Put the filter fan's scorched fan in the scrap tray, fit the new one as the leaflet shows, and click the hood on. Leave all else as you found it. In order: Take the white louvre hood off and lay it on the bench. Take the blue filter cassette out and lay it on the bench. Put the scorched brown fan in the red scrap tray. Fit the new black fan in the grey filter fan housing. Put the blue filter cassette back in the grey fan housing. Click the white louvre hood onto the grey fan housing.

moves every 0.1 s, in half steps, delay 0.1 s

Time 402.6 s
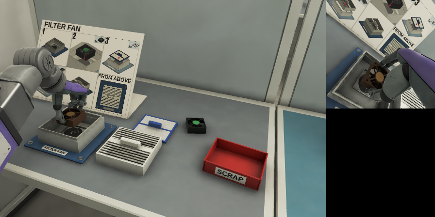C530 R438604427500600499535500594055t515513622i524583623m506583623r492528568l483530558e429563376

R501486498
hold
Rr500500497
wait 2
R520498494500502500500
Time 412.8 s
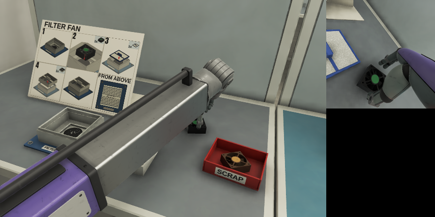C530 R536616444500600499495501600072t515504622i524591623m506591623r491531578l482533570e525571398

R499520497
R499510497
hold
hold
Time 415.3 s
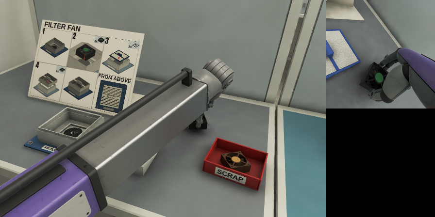C530 R536615444500600499495501600054t515511623i524580623m506580623r492529569l484530559e524569398

R499486497r500500496l500500499
R499492497
hold
Rt503534490r500500497
hold
R499486497
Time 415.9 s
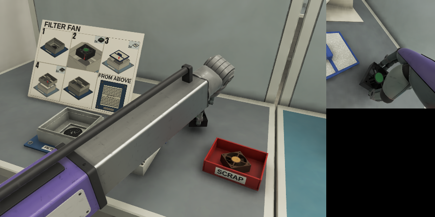C530 R536613444500600499495501600054t515511623i524580623m506580623r492528565l483531557e525567398

R499468497
R491448496
R474434491500502500500
R445440487500504500500
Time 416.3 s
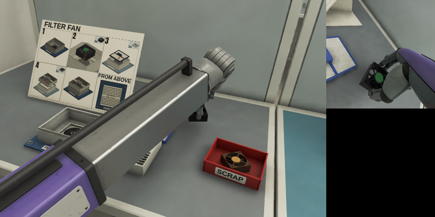C530 R535606443500600499495501600054t516511623i524580623m506580623r492528565l483531557e524562398

R415460485500508500500
R394480482500510500500
R387490479499512502500
R385494478499514502500
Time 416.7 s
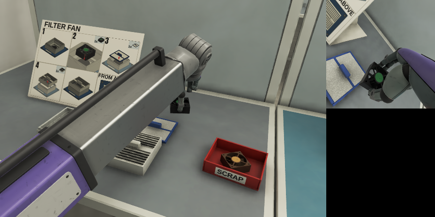C530 R517599441501600499501501600054t516511623i524580623m506580623r492528565l483531557e509555394

R385496478499516502500
R385498478499518502500
R384500480499518502500
R384500480499516502500
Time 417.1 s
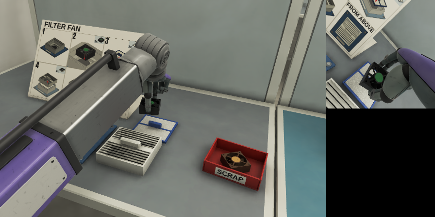C530 R494599437500600499513501599054t516511623i524580623m506580623r492528565l483531557e486556389

R385498478500516500500
R388496477500516500500
R387498479499516502500
R387498479499516502500
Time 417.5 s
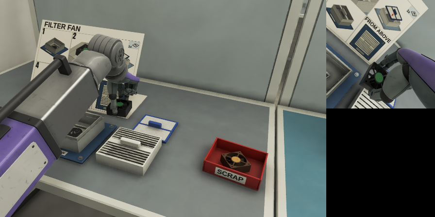C530 R469599433499600499526501597054t516511623i524580623m506580623r492528565l483531557e457557383

R386498476499514502500
R390498476499512502500
R398500479499510502500
R420508484499508502500
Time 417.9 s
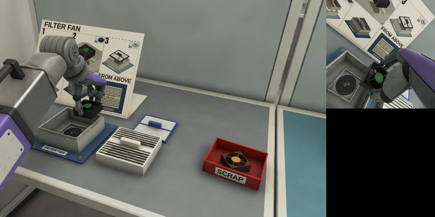C530 R449599429499600499534501594054t516511623i524580623m506580623r492528565l483531557e441557379

R444520489
R470534493
R489548495t501534490r500501498
R497550497500500500500
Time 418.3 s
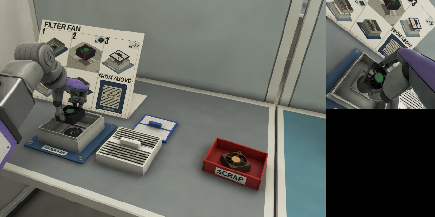C530 R439604427498600499536502593054t516511623i524580623m506580623r492528565l483531557e430561377

R501546498
R501530498
R503516499
R501502498
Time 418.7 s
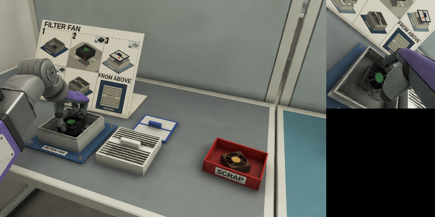C530 R438613427499600499536502593054t515511623i524580623m506580623r492529564l483531557e429568376

hold
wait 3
R503498497
hold
hold
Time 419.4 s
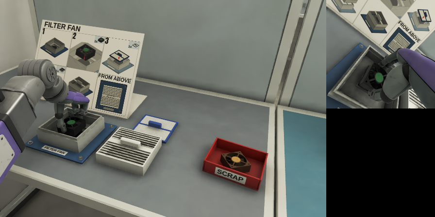C530 R438613427499600499536502593054t515511623i524580623m506580623r492529564l483531557e429569376

hold
R502502501
R502504501500502500500
R503506499
R501506498
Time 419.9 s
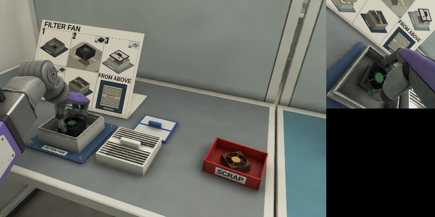C530 R439613427499600499537502593054t515511623i524580623m506580623r492529564l483531557e429569376

R501506498
R501506498
R501508498
R501510498
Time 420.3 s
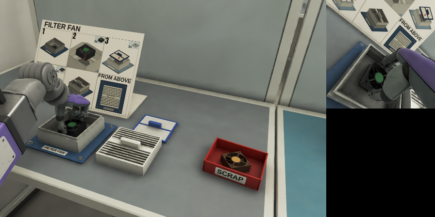C530 R439615427499600499537502593054t515511623i524580623m506580623r492529564l483531557e429571376

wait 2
Rt502526494i499484498m499486497
Rt501509499i500495500m500495499r500500499
R501498498t500499500i500501500m500501500r500500501l501500500
Rr499500500l499500500
R501496498t500499500m500501500r500500499l499500500
R501492498i500501500r500500499l500500501
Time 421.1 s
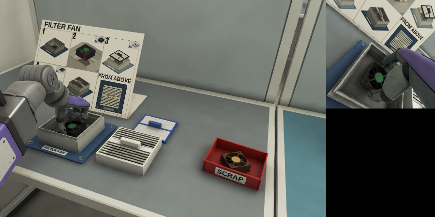C530 R439616427499600499537502593058t515509623i524582623m506582623r492529565l483531557e429572376

R501476498t500498500i500503500m500503500l501500500
R503460499t500495499i500507500m500506500r500500503l501500502
R504442500t500494499i500508500m500508500l500501508
R513434501t500496499r499501509l500500507
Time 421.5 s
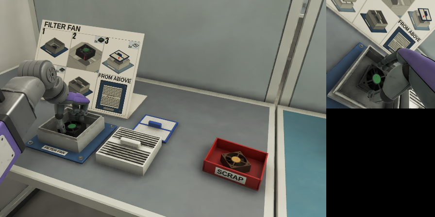C530 R439612427499600499537502593063t515507623i524585623m506585623r492529565l483531557e429568376

R534446506t500499500l500501509
R561466511r499501504l500501507
R587486516t500501500r500501503l500501506
R602494521r500501503
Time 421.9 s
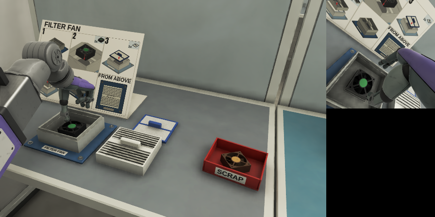C530 R445602429499600499537502593072t515503622i524590623m506591623r491530574l482531566e435560379

R609500521501500498500r500501503
R609500521l500501502
R607498521
R609496521
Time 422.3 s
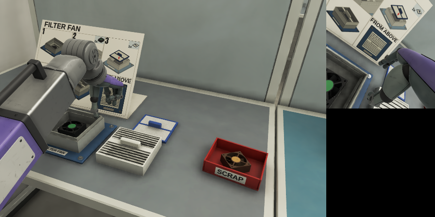C530 R465602433499600499537502593072t515504622i524590623m506591623r492531578l482532570e452559384

R608498523
R606500522
R599504519
R585510515502500496500
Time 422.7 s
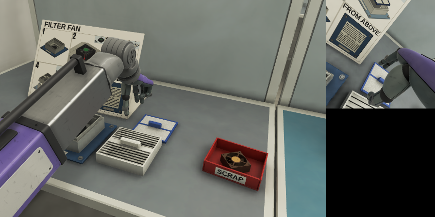C530 R487602438499600498537502593072t515504622i524590623m506591623r491531578l481532570e470558389

R561524511
R541534507
R521538503
R510536502
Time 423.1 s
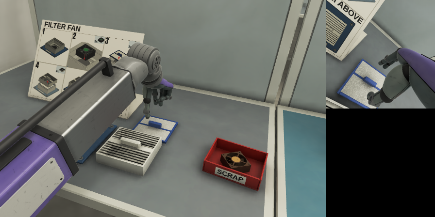C530 R501607441500600499537501593072t515504622i524590623m506591623r491531578l481532570e483564393

R502522501
hold
hold
hold
